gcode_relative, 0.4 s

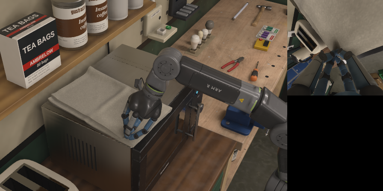R 521 -154 321, 41 0 -91, -66 70 -29, 0, tips 0 -6 148, 10 -2 149, -2 10 150, -7 1 150. Camera 702 626 1093, -21 -76 -62, -97 25 3

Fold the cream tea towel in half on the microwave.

G91 G1 X0.9 Y0.2 Z-0.1 A0.0 B0.0 C0.0 S6.2
M100 (thumb) 0.0 -22.9 8.6
M100 (index) 26.8 0.6 13.3
M100 (middle) 0.8 27.9 14.4
M100 (ring) -31.0 -0.5 13.0
